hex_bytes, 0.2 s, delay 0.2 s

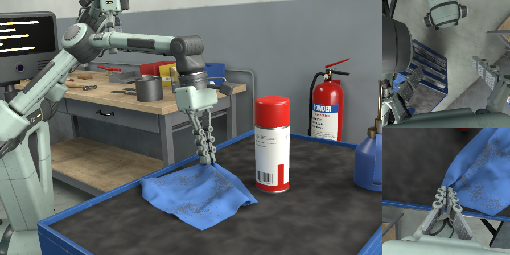R 18 304 833, 12 98 -12, -70 0 -71, 2. L -221 87 1152, 0 100 0, -4 0 100, 116. Camera 331, -2 27 96, 100 6 0

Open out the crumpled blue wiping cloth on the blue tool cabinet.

8007F8802800800800FBB800800800800800800000
